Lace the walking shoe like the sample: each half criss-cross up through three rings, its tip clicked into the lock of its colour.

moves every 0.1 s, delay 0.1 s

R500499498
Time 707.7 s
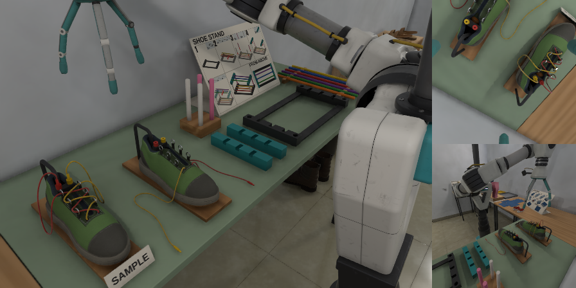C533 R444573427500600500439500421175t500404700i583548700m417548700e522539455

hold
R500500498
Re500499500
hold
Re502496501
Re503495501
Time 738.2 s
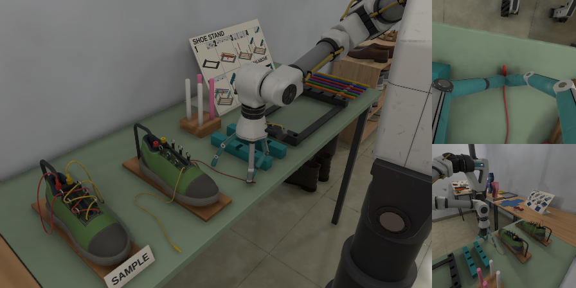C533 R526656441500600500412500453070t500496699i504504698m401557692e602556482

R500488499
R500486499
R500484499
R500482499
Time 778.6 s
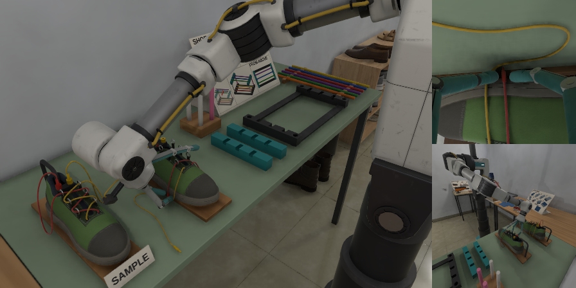C533 R471654422534581548465464586099t500485700i513508699m381569678e518552430

hold
Rt500505501i496497501
hold
Rt500505500i495497500
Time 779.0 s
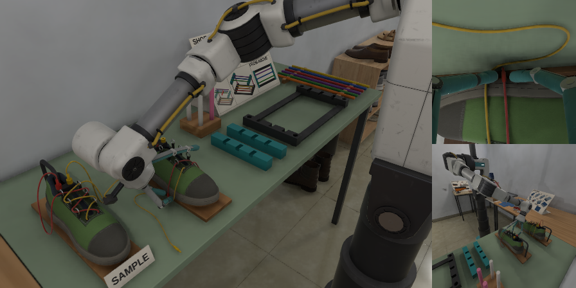C533 R471654422534581548465464586098t500485700i512507700m381569678e518552430

Rt500507499i495497499
Rt500508498
Rt500509498
Rt500510497i497499499
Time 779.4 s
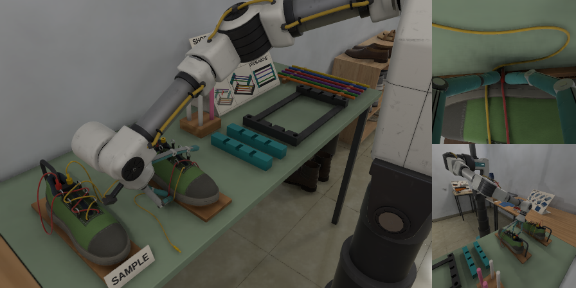C533 R471654422533581548465464586092t500487701i507504700m381569678e518552429

Rt500511496i496499499
Rt500511496i496498499
Rt500511496
Ri496496499
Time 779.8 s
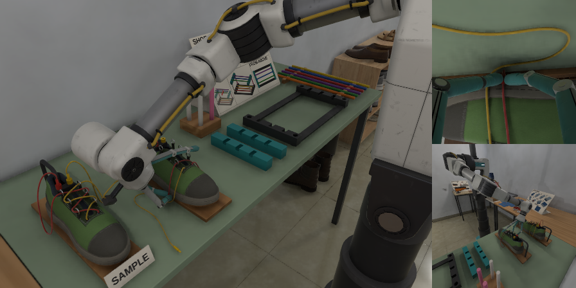C533 R471654422533581548465464586089t500492699i506504700m381569678e518552429

Rt500509497
Rt500508498i496495499
Ri496494498
Rt500507499i496493498
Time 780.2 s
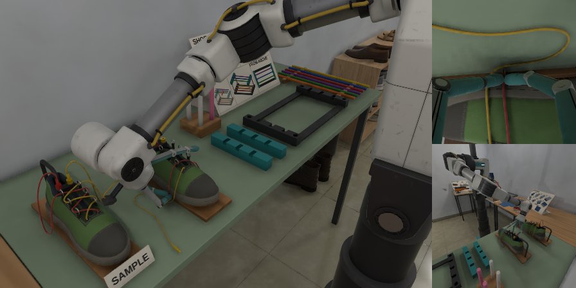C533 R471654422533581548465464586088t500493699i505504700m381569678e518552429

Ri497493497
hold
Rt500508497i498494497
Ri498499498
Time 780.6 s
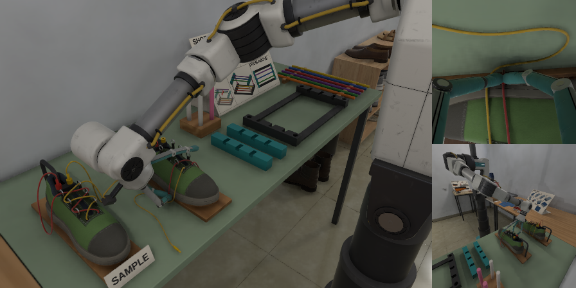C533 R471654421533581548465464586087t500493700i506500699m381569678e518552429

hold
Rt500500499i499506502
Rt500499500i497508502
Ri496507502
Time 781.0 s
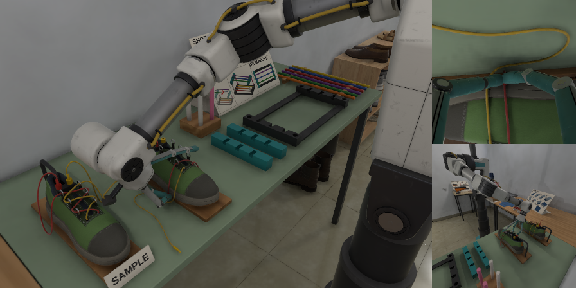C533 R471654421533581548465464586087t500494699i506500698m381569678e518552429

Ri495506500
Rt500501500i494500499
R502498501t500502500i493498498
R501497500t500503500i493495497
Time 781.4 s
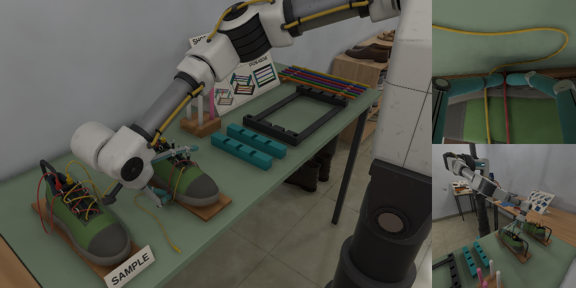C533 R471654422533581548465464586089t500493700i507506701m381569678e518552429

R501494499i494494497
R500492498t500505499i495493497
R499490497t500506498i496493497
R498490496t500506497i497493497
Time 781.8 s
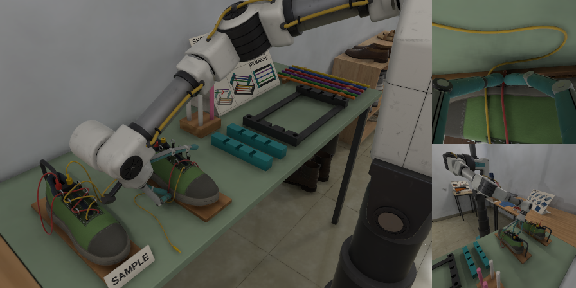C533 R470653422533581548465464586087t500493700i505504700m381569678e517552429

R497490496t500504498i498495498
R497491496t500500499i500501500
Rt500499500i501502500
Rt500499501i501502501
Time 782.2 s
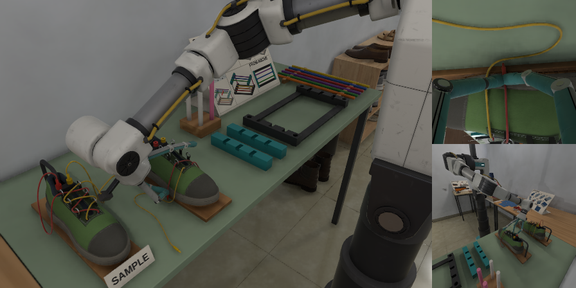C533 R469650421534581548465464586085t500495699i505500699m381569678e517550429

Rt500499501
hold
Ri500501500
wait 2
R499494498498499498500
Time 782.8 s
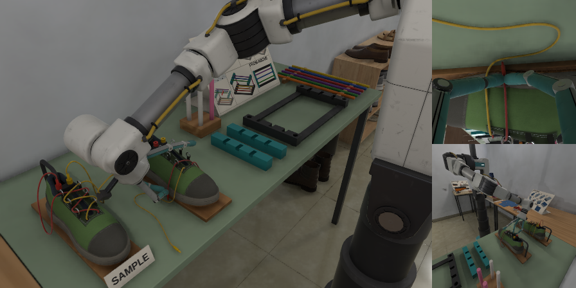C533 R469649420534581548465464586087t500494700i506503699m381569678e516550429

R499488498495497495500
R498481499492495491500
R498478500489492488500
R498480499489489488500
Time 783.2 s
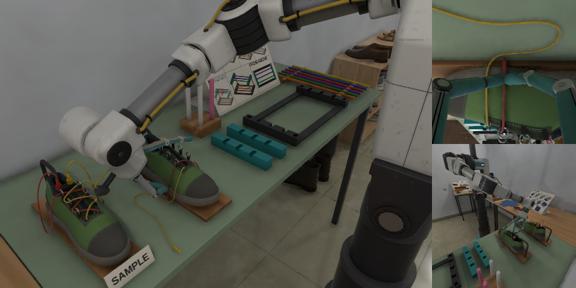C533 R469645420537582544459471587087t500494700i506503699m381569678e516549429

R498484497489486489500
R499488496490484490500e495491498
R498490495490483490500
R498491495490482490500
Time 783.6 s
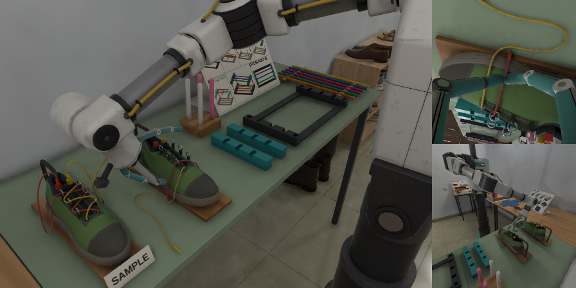C533 R468640419541582540443489581087t500494700i506503699m381569678e515545430

R497491495491482491500
R498491496491482491500
R498491496491482491500
R498492496491482491500
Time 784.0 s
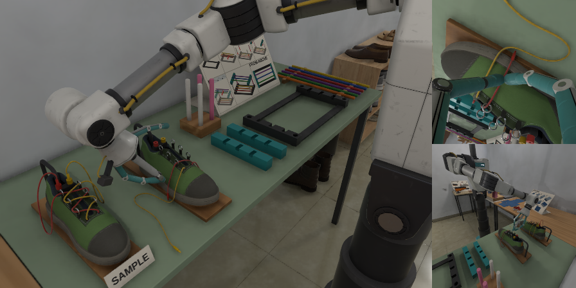C533 R468638418541582540426504568087t500494700i506503699m381569678e514543429

R497492495490482491500
R497492495490482491500
R498491496491483491500
R499492496493485492500
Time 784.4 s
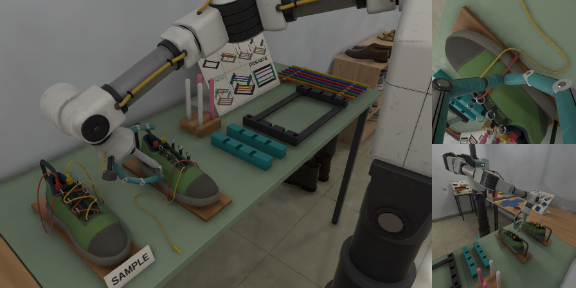C533 R467635417542582539415520549087t500494700i506503699m381569678e513542428

R499494497494488494500
R499496497
hold
hold
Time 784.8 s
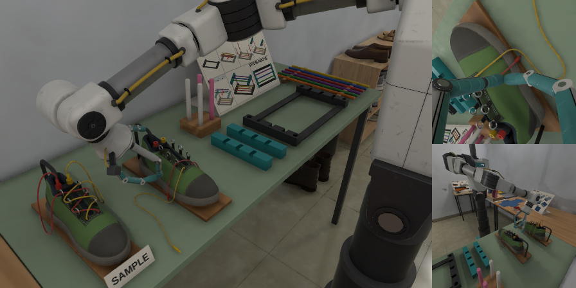C533 R466634416542582539411528536087t500494700i506503699m381569678e513541427

hold
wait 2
Rt500494500i505503500m540477522
Rm545474522
Rt500495500m537478516
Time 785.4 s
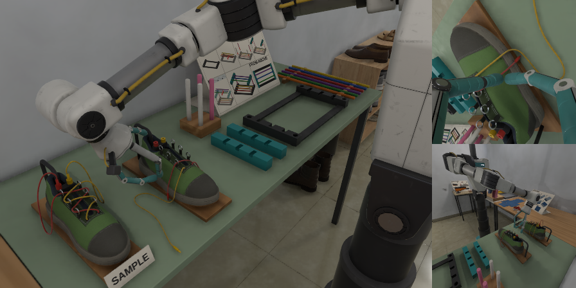C533 R466634416542582539411528536075t500491700i508505699m403556692e513541427

Rm516491503
Rm511494500
Rm510494500
Rm510494500
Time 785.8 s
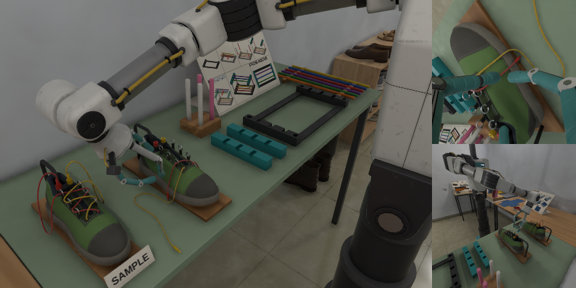C533 R466634416542582539411528536056t500488700i511506699m432539699e513541427

Rm511494500
Rm511494500
Rm511494500
Rm511494500
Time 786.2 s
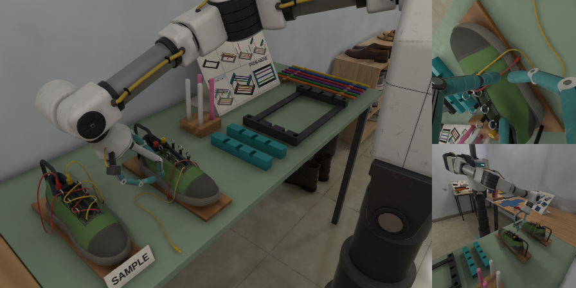C533 R466634416542582539411528536045t500488700i511506699m446531699e513541427

Rm511494500
Rm510494500
Rm510494500
Rm510494500
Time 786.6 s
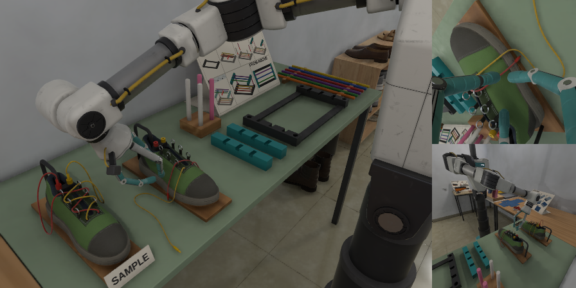C533 R466634416542582539411528536035t500488700i511506699m459524699e513541427

Rm510494500
Rm510494500
Rm510494500
Rm510494500
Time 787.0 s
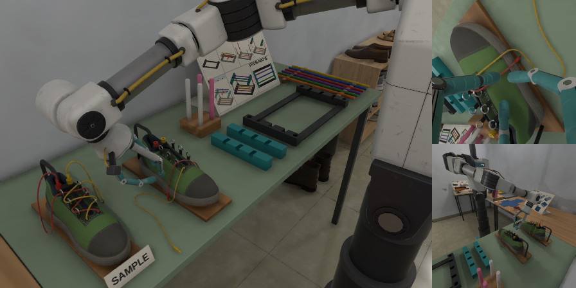C533 R466634416542582539411528536025t500488700i511506699m472516699e513541427

Rm510494500
Rm510494500
Rt500501500i499499500m502499500
Rt500505498i493496498m504498498
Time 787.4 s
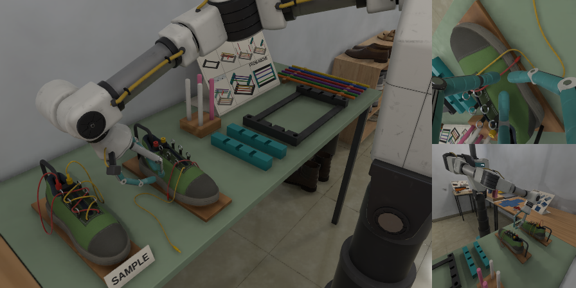C533 R466634416542582539411528536016t500488700i511506699m484509700e513541427

Rt500500499i500501500m502499500
Rt500498500i502501500m503498500
Rt500497501i504502501m502499501
Ri501500500m501500500
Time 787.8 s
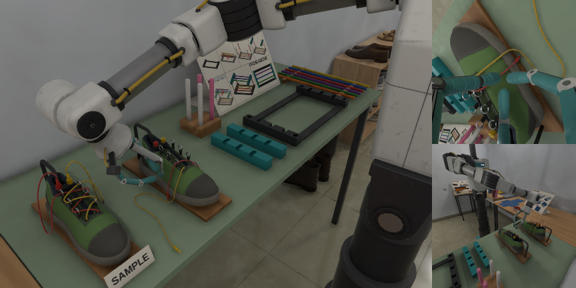C533 R466634416542582539411528536013t500489699i509506699m486508699e513541427

Rt500506498i492495497m507496497
Rt500512496i484491494m514492494
Rt500499501i502501501m501499501
R501500499
R501503499
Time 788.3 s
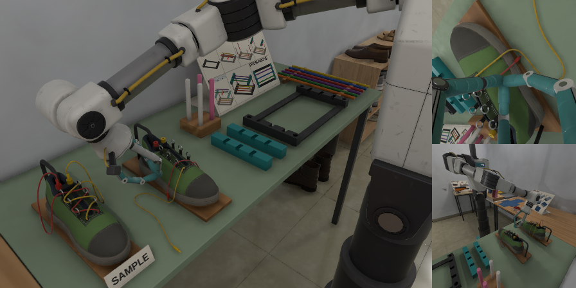C533 R466634416542582539411528536000t500494697i504502697m494503696e513541427

R501508500t500498500
R502514501
R502519502e499510492
R502523503
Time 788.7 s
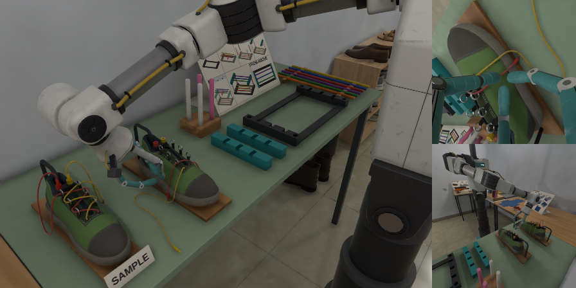C533 R466636416542582539411528536011t500488699i510506699m490506699e513543427

R502524503
R502523503
R502523503
R503523503500500500500
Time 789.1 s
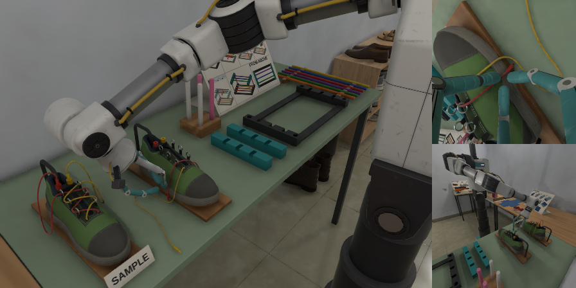C533 R467644418542582539411528536011t500488699i510506699m490506699e513547424

R504523503
R504520503
R503515502
R502509501
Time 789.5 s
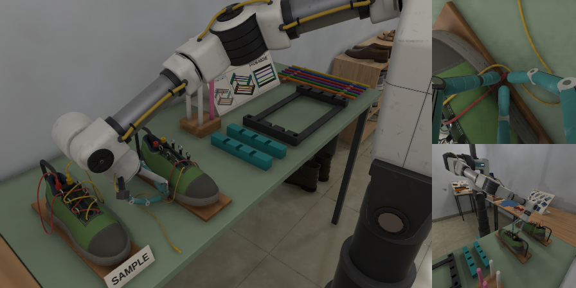C533 R468651419543582539411529537011t500488699i510506699m490506699e514552422

R501503500
hold
hold
R501499499
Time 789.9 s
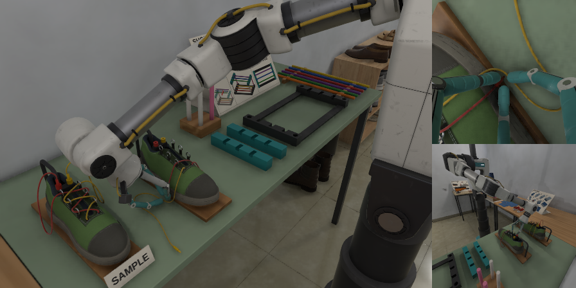C533 R468655419542582539411529536011t500488699i510506699m490506699e515553421

R501500499501499500500
R501500500
R502500500
R503499501
R503499501
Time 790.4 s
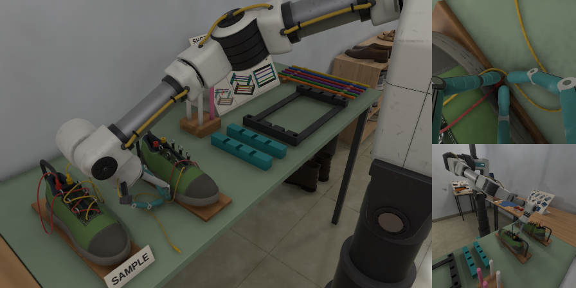C533 R468655419542582540411528536011t500488699i510506699m490506699e515554421

R503499501
hold
R502499500
R502498501
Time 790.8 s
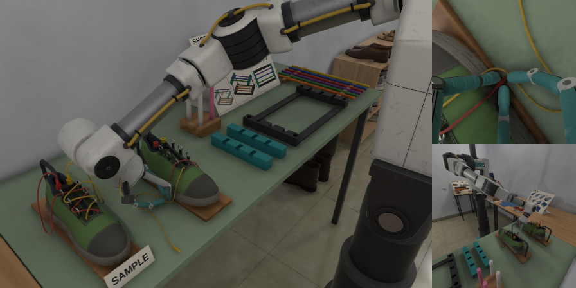C533 R469655420542582540411528536011t500488699i510506699m490506699e515554422

R502498501
R503498501
R503499502
R503499503
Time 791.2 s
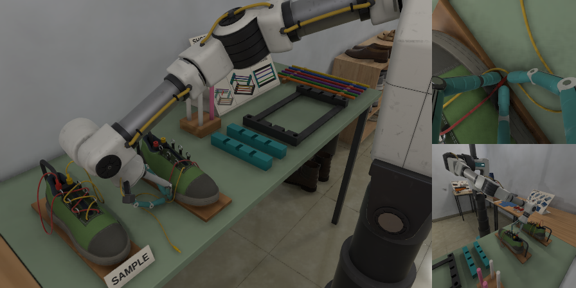C533 R469655420542582540411528536010t500489699i510506699m490506699e515553423

R501499499t500498501
R500499500
Rt500497501
hold
